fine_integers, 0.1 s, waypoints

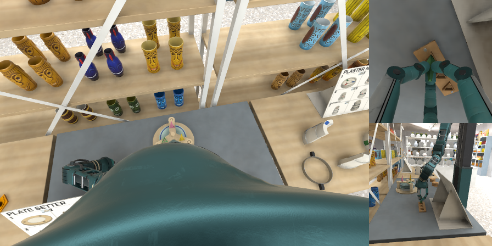R 314 321 51, 0 0 -100, -53 85 0, 3, tips 0 -10 153, 9 5 153, -8 5 153. Base. Camera 92 -11 932, 44 -8 -89, -17 -99 0
31426,32080,5076,8569,-30208,13,343,0,-1043,15287,883,510,15296,-816,471,15338,0,0,0

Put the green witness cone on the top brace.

31427,32092,5266,8568,-30209,14,0,0,57,14687,-617,-290,14396,684,-329,14338,0,0,0
